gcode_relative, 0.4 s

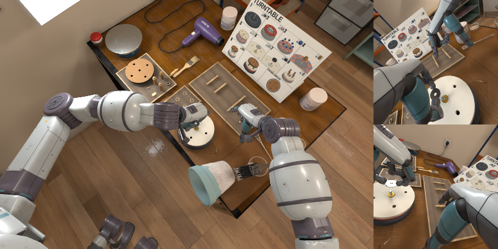R 849 -210 854, -12 12 -98, 74 68 0, 85, tips 21 -14 152, 21 130 153, 9 54 93. L 764 -50 852, 0 1 -100, -94 35 0, 13, tips 24 -34 134, 26 -79 135, 8 -55 84. Base. Camera 481 -184 1695, 29 18 -94, 51 -86 -1

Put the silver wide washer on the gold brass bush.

T2 G91 G1 X-0.9 Y-1.7 Z-16.0 A0.0 B0.0 C0.0 S9.1
